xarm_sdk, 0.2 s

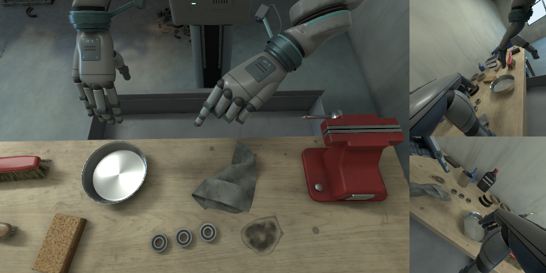R 522 -180 1045, 0 0 -100, 100 0 0, 93, tips 15 -10 122, 21 103 119, 4 105 123, -13 105 119, -28 101 98. L 572 28 1063, 18 -38 -91, -64 66 -40, 65, tips 15 10 122, 16 -103 119, 6 -36 87, -9 -32 79, -18 -33 71. Camera 804 21 1438, -43 -5 -90, -3 100 -4
right.set_servo_cartesian([522.1, -180.5, 1044.8, 180.0, 0.0, 90.0])
right.set_gripper_position(850)
right.move_thumb(14.8, -9.7, 122.0)
right.move_index(21.3, 103.4, 119.1)
right.move_middle(3.9, 105.1, 122.9)
right.move_ring(-12.6, 105.4, 119.5)
right.move_little(-28.4, 101.5, 98.4)
left.set_servo_cartesian([572.2, 28.2, 1063.2, -156.0, -7.0, -139.1])
left.set_gripper_position(593)
left.move_thumb(15.0, 10.0, 121.9)
left.move_index(15.8, -103.3, 118.6)
left.move_middle(6.0, -36.5, 86.8)
left.move_ring(-8.8, -31.9, 78.5)
left.move_little(-18.3, -32.7, 70.9)

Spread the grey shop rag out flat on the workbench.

right.set_servo_cartesian([522.0, -180.5, 1044.4, 180.0, 0.0, 90.0])
left.set_servo_cartesian([567.8, 46.6, 1036.4, -164.4, -5.8, -135.6])
left.set_gripper_position(594)
left.move_thumb(15.0, 9.7, 122.0)
left.move_index(15.9, -103.4, 119.0)
left.move_middle(6.6, -36.7, 86.7)
left.move_ring(-8.8, -31.8, 77.9)
left.move_little(-17.6, -32.8, 71.1)
